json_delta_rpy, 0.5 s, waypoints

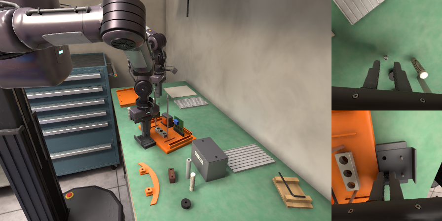R 411 -75 854, 0 0 -100, -92 -40 1, 8. L 511 246 886, 0 0 -100, -50 -87 0, 24. Base. Camera 373 -787 1329, 15 87 -46, 99 -17 0

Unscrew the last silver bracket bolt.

{"right": {"position": {"x": 0.3, "y": 0.5, "z": 0.7}, "rotation": {"roll": 0.0, "pitch": 0.1, "yaw": 15.3}, "grip": 0.21}, "left": {"position": {"x": 0.0, "y": 0.1, "z": 0.2}}, "base": {"forward": -0.1, "left": 0.0, "turn_left": 0.0}}
